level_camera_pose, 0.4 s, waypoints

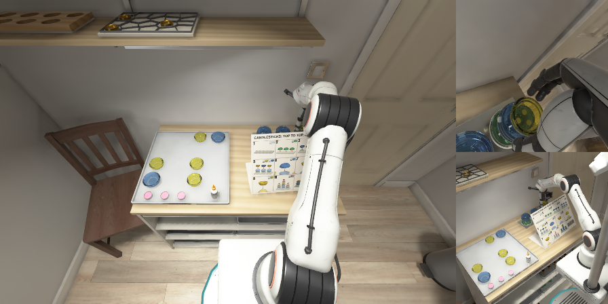R 437 703 778, 1 100 1, 85 -1 53, 87, tips 21 12 177, 33 120 178, 9 120 178, -14 57 93, -30 56 84. Base. Head 0 50. Camera 828, 0 77 64, 100 0 0
R609676444501600501585499553087t500500500i500500500m500500500r500500500l500500500 B500500500 E500500

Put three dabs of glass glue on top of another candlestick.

R609673444501600501584499554087l501500500 E499500
